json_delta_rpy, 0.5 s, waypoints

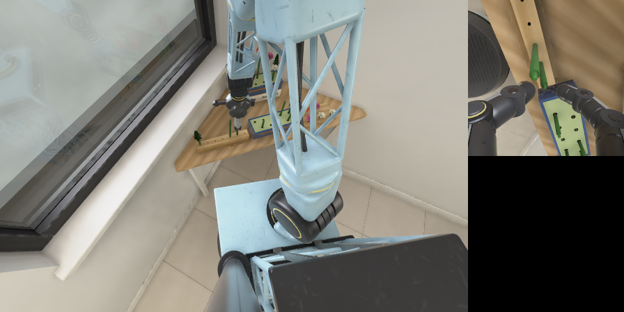R 513 93 952, 9 -2 -100, 98 -17 9, 25, tips 0 -25 176, 30 125 157, 0 23 178, -30 125 157. Camera 1 194 1667, 42 -7 -90, -16 -99 0

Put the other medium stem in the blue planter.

{"arm": {"position": {"x": -0.1, "y": -0.4, "z": -23.6}, "grip": 0.08, "thumb": {"thumb_x": 0.0, "thumb_y": 8.9, "thumb_z": 0.0}, "index": {"index_x": 0.0, "index_y": 0.5, "index_z": -0.3}, "middle": {"middle_x": 0.0, "middle_y": -5.9, "middle_z": 0.0}, "ring": {"ring_x": 0.0, "ring_y": 0.0, "ring_z": 0.2}}}
